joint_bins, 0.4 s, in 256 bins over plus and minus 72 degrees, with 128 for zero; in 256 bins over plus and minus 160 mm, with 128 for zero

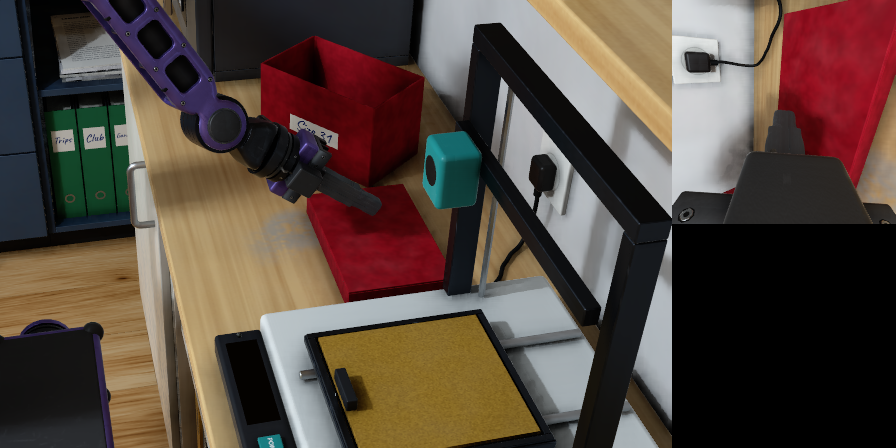R joints 6 32 -7 113 151 23 -66, 658 -105 78, 82 -3 -58, -58 1 -82, 0. Torso joints 80. Camera 286 -1220 880, 23 78 -58, 97 -26 4

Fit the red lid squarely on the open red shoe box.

127 129 127 128 131 129 127 0 128
